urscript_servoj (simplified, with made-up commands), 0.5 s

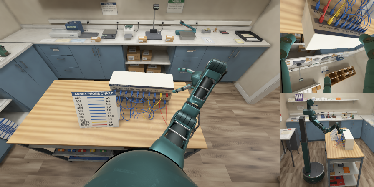R joints 38 53 81 6 -109 -105, 599 -263 342, 52 47 -71, 1 83 55, 148, tips 0 -84 152, 73 42 152, -73 42 152. Torso joints 835. Base. Head 0 50. Camera 107 -1 825, 64 0 -77, 0 -100 0
servoj([0.6627, 0.9206, 1.4120, 0.1098, -1.8952, -1.8360])
rq_move(0)
set_thumb([0.000, -0.084, 0.152])
set_index([0.073, 0.042, 0.152])
set_middle([-0.073, 0.042, 0.152])
set_torso([0.835])
set_base([0.000, 0.000, 0.0000])
set_head([-0.0011, 0.8721])

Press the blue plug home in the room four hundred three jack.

servoj([0.7255, 0.9682, 1.3493, 0.1468, -1.8693, -1.9028])
set_base([0.000, 0.000, -0.0002])
